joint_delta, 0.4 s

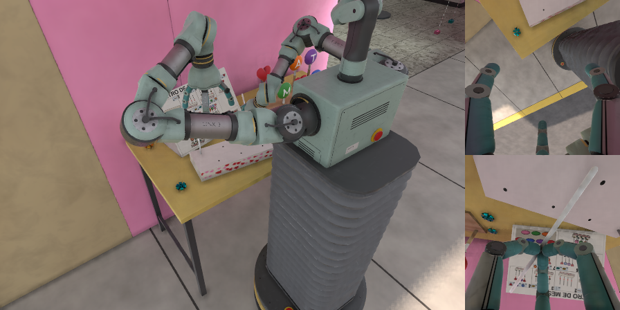R joints 101 1 -127 112 73 -79 77, 493 30 165, 55 4 -83, 23 95 20, 4, tips 0 -13 132, 7 5 133, -7 5 133. L joints 142 74 -94 133 -105 146 -82, 243 340 469, 0 0 -100, 0 -100 0, 142, tips 0 82 147, 71 -41 147, -71 -41 147. Torso joints 418. Base. Camera -475 684 988, 65 -38 -66, -54 -84 -4

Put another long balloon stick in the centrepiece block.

R509463473514428472403496t500503498i495497496m504497496 L499500500500500499501500 B500500500
